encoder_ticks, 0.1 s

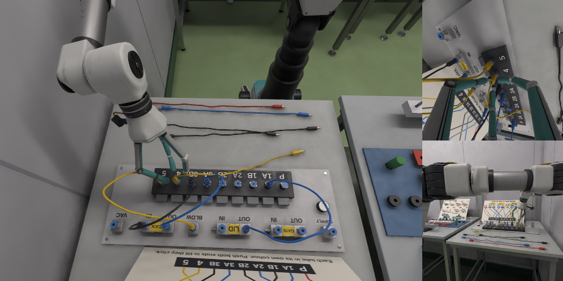R joints 94 84 -94 86 -78 62 50, 586 -480 92, 39 20 -90, -61 79 -9, 29, tips 0 -20 199, 18 10 200, -19 11 199. Torso joints 304. Base. Camera 762 -381 654, -43 0 -90, 3 100 -1
3117,3001,980,3030,1159,2756,2621,29,0,-20,199,18,10,200,-19,11,199,304,0,0,2048

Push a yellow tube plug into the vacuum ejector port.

3120,3012,984,3042,1157,2762,2623,28,0,-21,199,18,10,200,-18,10,199,304,0,0,2048
